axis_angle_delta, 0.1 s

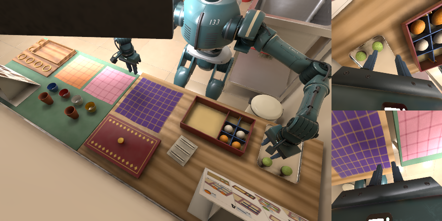R 382 -265 122, 0 0 -100, 0 -100 0, 26. L 461 490 93, 0 0 -100, -65 -76 1, 50. Base. Camera 860 268 785, -44 -31 -85, -51 86 -5

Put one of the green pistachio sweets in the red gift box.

right position: 0.0 0.0 0.0
left position: 1.0 3.3 -0.5; rotation: 0.92 -0.40 0.00 0.6
